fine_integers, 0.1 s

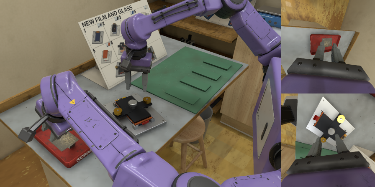R 534 -64 137, 1 0 -100, 99 16 1, 46. L 672 236 158, 46 -20 -86, 79 -34 50, 26. Base. Camera 287 637 654, 25 -76 -59, -95 -31 0
53413,-6432,13708,20411,23869,109,4598,67189,23620,15847,22321,14708,3940,2603,0,0,0

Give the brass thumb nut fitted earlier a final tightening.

49288,-10361,14737,20432,23922,-35,4598,67174,23668,15861,22316,14713,3953,2603,0,3,1
